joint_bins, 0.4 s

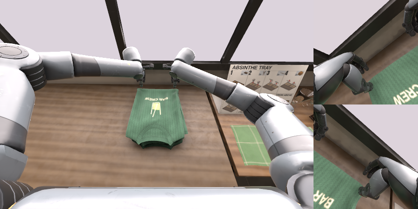R joints 58 40 -58 86 47 -75 56, 678 -111 134, -17 0 -99, 99 -2 -17, 38, tips 17 20 123, 26 74 124, 6 74 124, -15 74 121. L joints 89 46 -101 87 71 -51 69, 681 95 136, -16 1 -99, -99 2 16, 38, tips 17 -20 124, 26 -74 125, 6 -74 124, -15 -74 121. Torso joints 673. Base. Head 0 52. Camera 125 0 621, 62 0 -79, 0 -100 0

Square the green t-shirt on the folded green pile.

121 144 129 161 112 127 146 100 128 128 128 128 128 128 128 128 128 128 128 128 132 147 127 160 99 126 156 100 128 128 128 128 128 128 128 128 128 128 128 128 128 128 128 128 128 128
